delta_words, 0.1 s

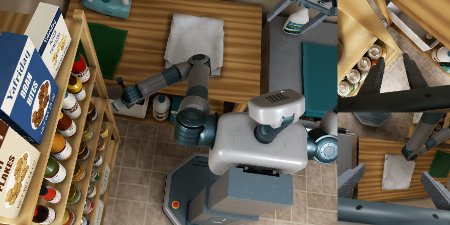R 460 948 714, -31 95 4, -94 -31 12, 128. L -168 1554 652, -31 93 22, 73 8 68, 42. Camera 2403, 5 93 36, 100 -5 0

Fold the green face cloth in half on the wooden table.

R right 0 L right 10 up 51 away 36 tipnear 3 ccw 4 tipleft 1 close 12
